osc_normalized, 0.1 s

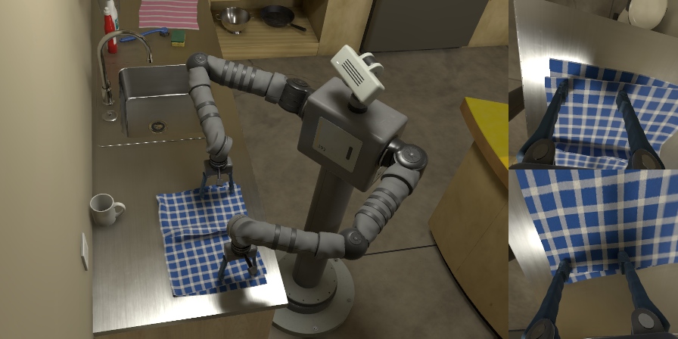R 394 -292 17, 0 0 -100, 82 -57 0, 100. L 603 -2 17, 0 0 -100, 82 -57 0, 100. Camera 1343 523 1567, -55 -38 -75, -64 76 8

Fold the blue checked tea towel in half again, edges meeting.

[-0.006, -0.023, 0.000, 0.000, 0.000, 0.000, -0.61, 0.021, 0.015, 0.000, -0.001, 0.001, -0.016, -0.62]
